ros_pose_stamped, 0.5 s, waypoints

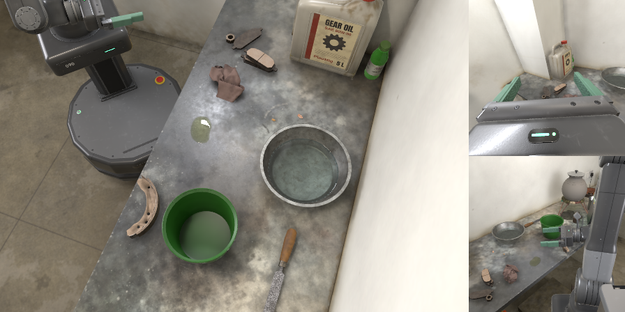R 297 162 1076, 7 99 -12, 99 -9 -11, 110. Camera 1070 88 1738, -39 16 -91, 43 90 -3
pose: {position: {x: 0.2973, y: 0.1623, z: 1.0756}, orientation: {x: -0.577, y: -0.478, z: -0.458, w: 0.477}}
gripper: {position: 0.1100}

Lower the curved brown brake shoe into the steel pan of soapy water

pose: {position: {x: 0.4742, y: 0.1387, z: 1.0159}, orientation: {x: -0.746, y: -0.337, z: -0.492, w: 0.298}}
